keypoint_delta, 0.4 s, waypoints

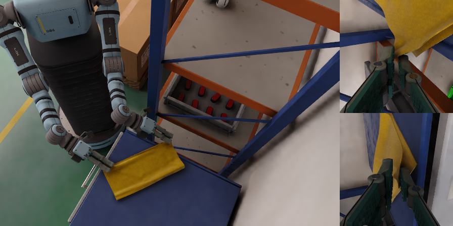R -149 1234 309, 83 37 -42, -33 93 17, 10. L 93 1237 436, 83 52 -22, -50 85 13, 6. Camera 2367, 8 91 41, 100 -8 0

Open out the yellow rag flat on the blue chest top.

R493496502503495501500504503 L493496503498505506503497505
